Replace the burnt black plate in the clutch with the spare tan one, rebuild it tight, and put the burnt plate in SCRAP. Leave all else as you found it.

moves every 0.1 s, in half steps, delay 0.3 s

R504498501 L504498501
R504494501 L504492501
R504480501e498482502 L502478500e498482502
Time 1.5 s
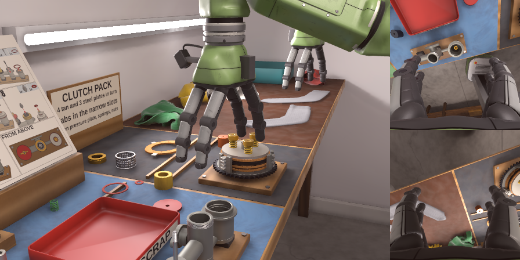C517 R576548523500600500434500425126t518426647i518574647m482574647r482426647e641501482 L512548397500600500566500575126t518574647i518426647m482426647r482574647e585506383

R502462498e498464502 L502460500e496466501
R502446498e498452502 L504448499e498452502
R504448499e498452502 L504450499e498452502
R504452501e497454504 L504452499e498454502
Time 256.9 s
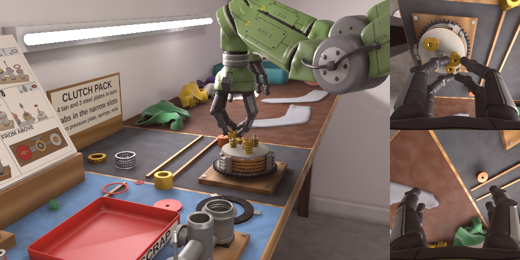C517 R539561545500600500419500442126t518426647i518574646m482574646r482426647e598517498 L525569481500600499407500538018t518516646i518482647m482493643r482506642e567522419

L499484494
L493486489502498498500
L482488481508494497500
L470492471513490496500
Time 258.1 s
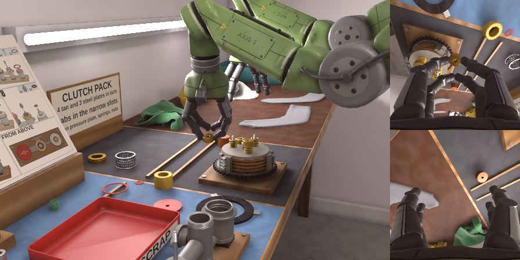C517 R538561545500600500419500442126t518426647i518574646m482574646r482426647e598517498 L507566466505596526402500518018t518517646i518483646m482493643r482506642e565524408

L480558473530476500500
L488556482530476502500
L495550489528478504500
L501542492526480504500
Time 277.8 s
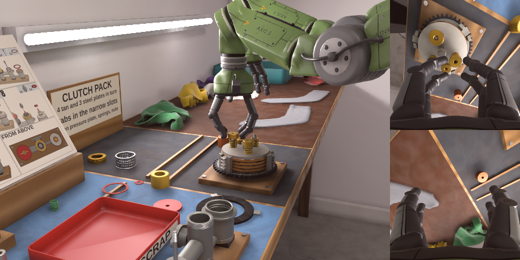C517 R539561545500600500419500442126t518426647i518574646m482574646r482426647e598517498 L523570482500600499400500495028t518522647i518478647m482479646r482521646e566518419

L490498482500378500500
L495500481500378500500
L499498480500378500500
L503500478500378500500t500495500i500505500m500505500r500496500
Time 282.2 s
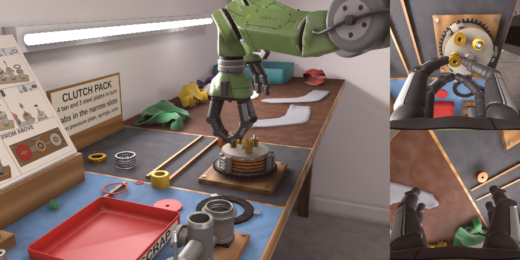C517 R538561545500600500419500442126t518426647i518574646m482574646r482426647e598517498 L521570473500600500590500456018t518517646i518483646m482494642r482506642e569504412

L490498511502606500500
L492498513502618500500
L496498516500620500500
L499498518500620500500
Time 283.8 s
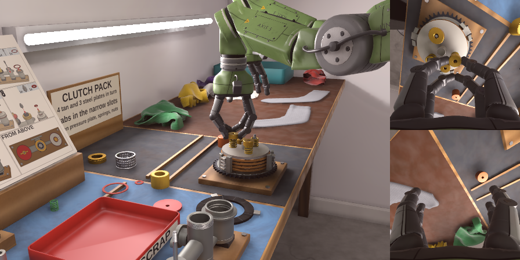C517 R538561545500600500419500442126t518426647i518574646m482574646r482426647e598517498 L524570482500600500401500512017t518517646i518483646m482495642r482506642e567515418

L484500498500396500500t500501499i500498499m500498499r500502499
L482500495500382500500t500502500i500497500m500497500r500502500
L485498492500380500500t500503500i500496500m500497500r500503500
L485498490500380500500t500502500i500497500m500495501r500505501
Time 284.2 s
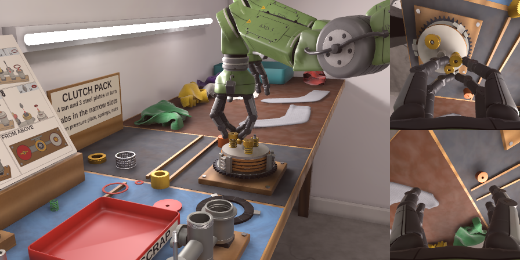C517 R539561545500600500419500442126t518426647i518574646m482574646r482426647e598517498 L524570482501600500401501517022t518519647i518482647m482493643r482508643e567514418

L488498486500380500500i500499500m500492502r500508502
L490500482500380500500m500491503r500509503
L495498481500380500500m500492503r500508503
L499498482500380500500
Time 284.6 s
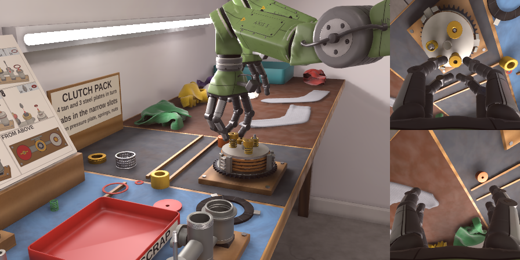C517 R538561545500600500419500442126t518426647i518574646m482574646r482426647e598517498 L521570481500600500422500437028t518522647i518478647m482490643r482511643e566510418

L503498480500380500500m500497501r500503501
L505500480500380500500m500498500
L509500481500382500500t500495500i500505500m500505500r500495500
L512498484500382500500m500505500r500495500
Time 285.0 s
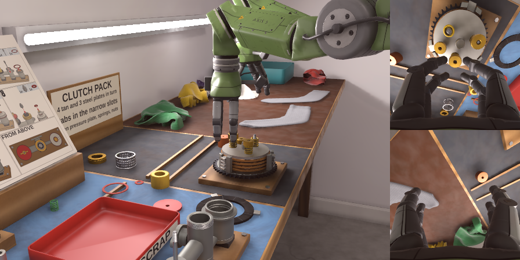C517 R538561545500600500419500442126t518426647i518574646m482574646r482426647e598517498 L519570477500600500498500400028t518522646i518478646m482480646r482520646e566507416

L512498488500402500500t500495500i500505500r500495500
L509500493500442500500t500499500i500502500m500501500r500499500
L500500498500500500500t500494498i500511497m500508497r500492497
L493500505500564500500t500488495i500519492m500517493r500484493
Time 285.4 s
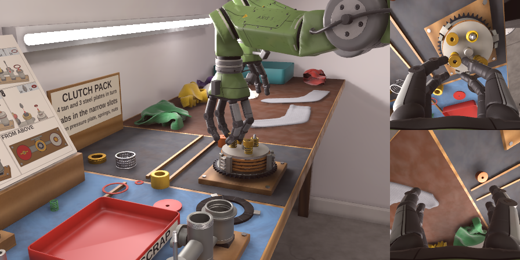C517 R538561545500600500419500442126t518426647i518574646m482574646r482426647e598517498 L521570474500600501574500433023t518519647i518480647m482482647r482518647e568504413

L490498511500604500500t500489495i500517493m500514494r500486494
L490498513500620500500t500491497i500513495m500505498r500495498
L494498515500620500500t500490496i500515494m500504498r500496498
L500498516500620500500t500488495i500517493m500506497r500494497
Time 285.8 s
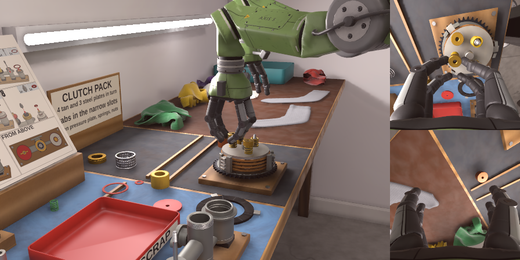C517 R539561545500600500419500442126t518426647i518574646m482574646r482426647e598517498 L521571474500600500578500437019t518517646i518482647m482491644r482509644e568505413

L504498517500620500500t500487495i500520492m500508496r500491496
L506498515502620500500t500485494i500522491m500510495r500490495
L510498514502620500500r500490495
L512498512500620500500
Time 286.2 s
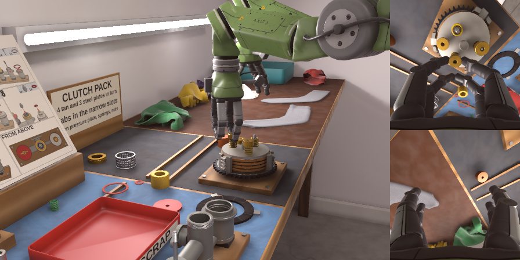C517 R538561545500600500419500442126t518426647i518574646m482574646r482426647e598517498 L519571477500600500504500400019t518517646i518483646m482494642r482506642e566508416

L515498510500620500500
L517498507500620500500
L520498503502620500500
L520498499500618500500
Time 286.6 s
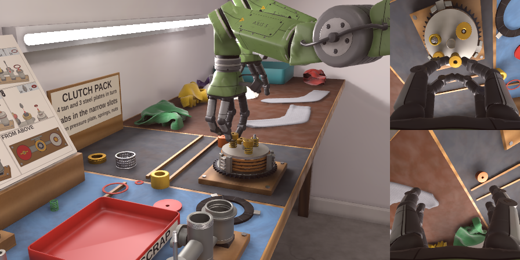C517 R538561545500600500419500442126t518426647i518574646m482574646r482426647e598517498 L520571481500600500426500432018t518517646i518483646m482494642r482506642e566511418

L517498496500596500500t500492497i500511496m500505498r500495498
L511498495500558500500t500499500i500501500m500501500r500499500
L507498497500526500500t500501500i500499500m500499500r500501500
Lt500501500i500499500m500498500r500502500
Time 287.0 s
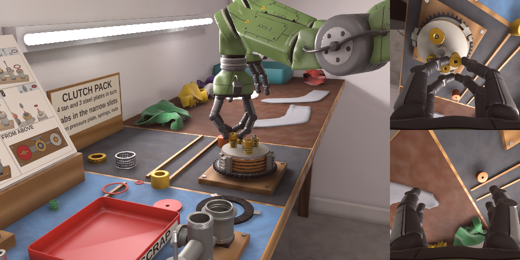C517 R538561545500600500419500442126t518426647i518574646m482574646r482426647e598517498 L524571482500600500401500511018t518517646i518483646m482494642r482506642e567514418

Lt500502500i500498500m500498500r500502500
Lt500502500i500498500m500497500r500503500
Lt500503499i500497499
L498498498500488500500t500502499i500499499m500496500r500504500
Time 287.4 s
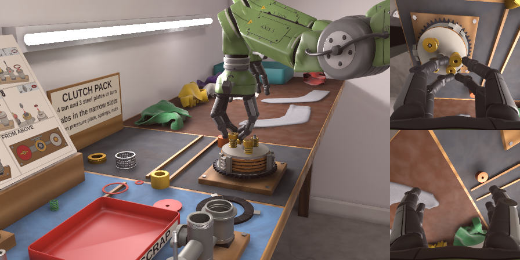C517 R538561545500600500419500442126t518426647i518574646m482574646r482426647e598517498 L525570482500600500408500538022t518520647i518481647m482493643r482507643e568516418

L492498499500448500500t500500499i500499500m500492502r500508502
L486498500500406500500t500499500m500491503r500509503
L484498498502384500500m500492503r500508503
L483500493502380500500t500500501m500495502r500505502
L485500490500380500500m500497501r500503501
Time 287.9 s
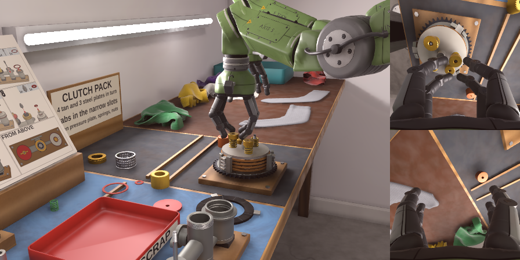C517 R539561545500600500419500442126t518426647i518574646m482574646r482426647e598517498 L525571482500600499403500524028t518522646i518479646m482487643r482513643e567515418

L488498488500380500500
L490498484500380500500
L493498481500382500500m500499500e501494490
L497498479500382500500r500501500e504502488
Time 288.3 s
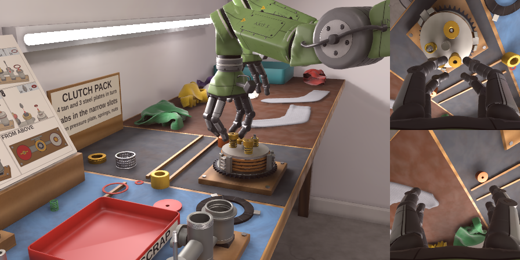C517 R538561545500600500419500442126t518426647i518574646m482574646r482426647e598517498 L521571481501600500418500443028t518522647i518478647m482479646r482521646e566511418

L501500480500380500500e506506487
L505498480500380500500
L507498481500380500500t500496500i500503500m500503500r500497500
L510498483500380500500t500495500i500505500m500504500r500496500
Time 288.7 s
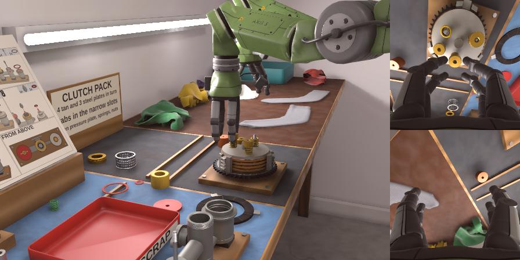C517 R539561545500600500419500442126t518426647i518574646m482574646r482426647e598517498 L519571478500600500489500401028t518522647i518478647m482478646r482521646e566509416

L512500486500390500500t500495500m500504500r500496500
L511500492500426500500t500496500i500505500m500504500r500496500
L505500497500474500500t500498499i500502499m500501500r500499500
L495500503500540500500t500493497i500511496m500508497r500492497
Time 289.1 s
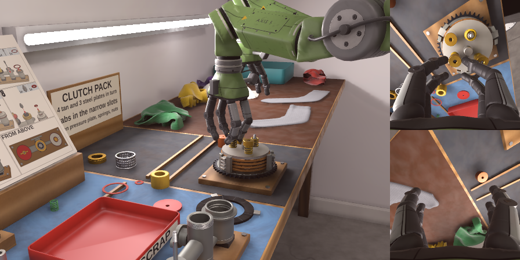C517 R539561545500600500419500442126t518426647i518574646m482574646r482426647e598517498 L520570474500600500568500427022t518519647i518480647m482480646r482520646e568507413

L491500507500592500500t500487494i500520492m500516493r500484493
L490498513500616500500t500483493i500524490m500520491r500480491
L492498515500620500500m500514494r500486494
L496498516500620500500i500524490
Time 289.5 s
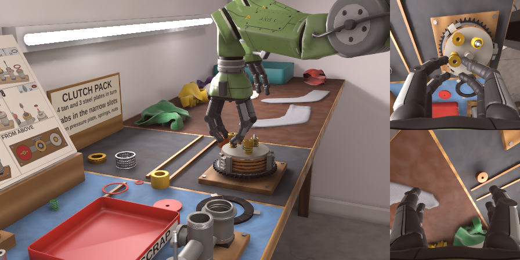C517 R539561545500600500419500442126t518426647i518574646m482574646r482426647e597517498 L521571474500600500582500443020t518517647i518481647m482484646r482516646e569506413

L502498516500620500500t500483493i500523490
L506498517502620500500
L508498515502620500500
L512498514502620500500
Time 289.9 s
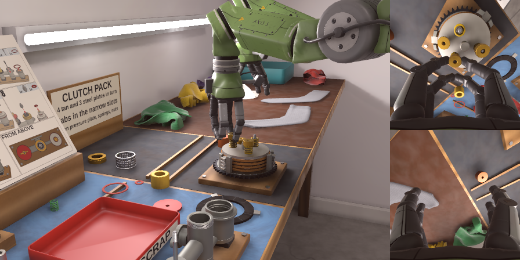C517 R538561545500600500419500442126t518426647i518574646m482574646r482426647e598517498 L519571477501600500512500401017t518517646i518483646m482494642r482506642e566509416

L515498510500618500500
L517498508500618500500
L520498505500620500500
L520498501500620500500
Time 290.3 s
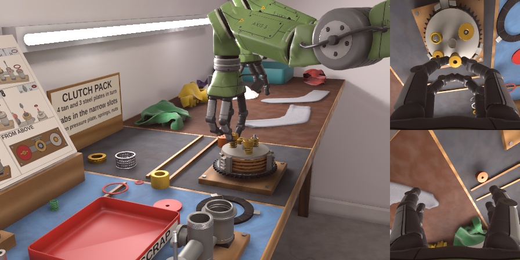C517 R538561545500600500419500442126t518426647i518574646m482574646r482426647e598517498 L520571480500600500432500426017t518517646i518483646m482494642r482506642e566512418

L519498497500610500500t500488496i500516494m500507497r500493497
L513498496500574500500t500496499i500505499m500502499r500498499
L507498497500526500500t500501500i500499500m500499500r500501500
L496500499500460500500i500499500m500499500r500501500
